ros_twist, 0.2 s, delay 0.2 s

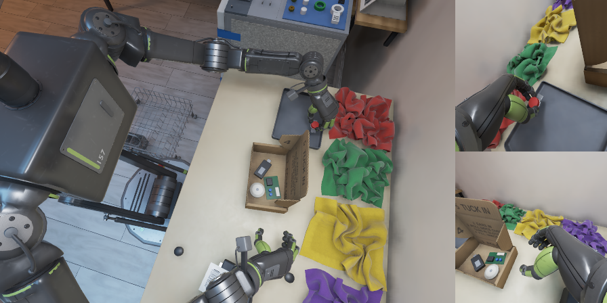R 528 -131 953, -2 61 -79, 100 3 -1, 51, tips 16 14 125, 21 79 125, 4 80 125, -12 80 122, -27 82 110. L 647 275 867, 1 -1 -100, -81 58 -1, 19, tips 15 -31 124, 24 -64 125, 6 -65 125, -10 -42 56, -22 -41 51. Base. Camera 423 -176 1615, -8 36 -93, 98 18 -1

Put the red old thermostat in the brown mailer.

right_twist: {linear: {x: 0.000, y: 0.000, z: 0.000}, angular: {x: 0.00, y: 0.00, z: 0.00}}
right_gripper: {position: 0.051}
right_thumb: {thumb_x: 0.000, thumb_y: 0.000, thumb_z: 0.000}
right_index: {index_x: 0.000, index_y: 0.000, index_z: 0.000}
right_middle: {middle_x: 0.000, middle_y: 0.000, middle_z: 0.000}
right_ring: {ring_x: 0.000, ring_y: 0.000, ring_z: 0.000}
right_little: {little_x: 0.000, little_y: 0.000, little_z: 0.000}
left_twist: {linear: {x: -0.008, y: -0.003, z: 0.064}, angular: {x: 0.00, y: 0.00, z: 0.00}}
left_gripper: {position: 0.004}
left_thumb: {thumb_x: 0.000, thumb_y: 0.000, thumb_z: 0.000}
left_index: {index_x: 0.000, index_y: 0.000, index_z: 0.000}
left_middle: {middle_x: 0.000, middle_y: 0.000, middle_z: 0.000}
left_ring: {ring_x: 0.000, ring_y: 0.000, ring_z: 0.000}
left_little: {little_x: 0.000, little_y: 0.000, little_z: 0.000}
cmd_vel: {linear: {x: 0.000, y: 0.000}, angular: {z: 0.00}}
